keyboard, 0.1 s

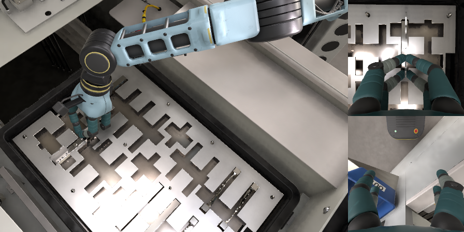R 120 490 736, 0 100 0, 3 0 -100, 112, tips 19 -66 131, 19 66 131, -19 66 131, -19 -66 131. L -178 630 262, -29 91 -31, -72 0 69, 0, tips 19 5 129, 19 -7 130, -19 -6 130, -19 6 130. Camera 713, 4 90 43, 100 -4 0

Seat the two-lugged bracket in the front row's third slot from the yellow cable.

-
